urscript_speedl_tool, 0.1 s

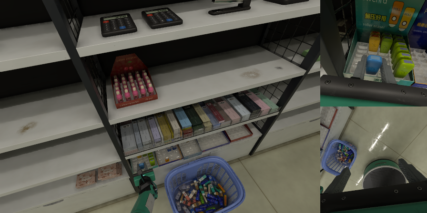R 668 384 302, 0 100 0, 88 0 -48, 110. L -172 902 435, -29 36 89, 96 4 29, 30. Camera 1234, -5 69 72, 100 7 0

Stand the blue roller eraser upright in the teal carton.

speedl(in_tool([0.000, 0.000, 0.000, 0.00, 0.00, 0.00]), a=5) # right
rq_move(0) # right
speedl(in_tool([0.005, -0.004, 0.000, 0.00, -0.11, 0.02]), a=5) # left
rq_move(198) # left
